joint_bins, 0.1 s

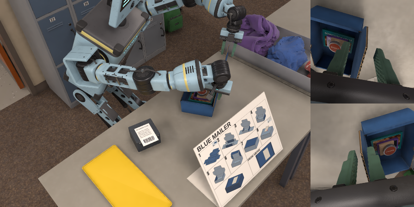R joints 128 13 -86 34 -73 100 -69, 668 -157 198, -12 28 -95, -99 -7 10, 18. L joints 141 22 -114 56 -49 84 -57, 641 170 199, -7 -27 -96, 99 7 -10, 42. Torso joints 366. Base. Camera 881 -1135 1188, -33 61 -72, 92 39 -9

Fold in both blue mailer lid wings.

128 127 128 127 128 128 127 38 128 128 128 128 128 128 128 43 128 128 128 128
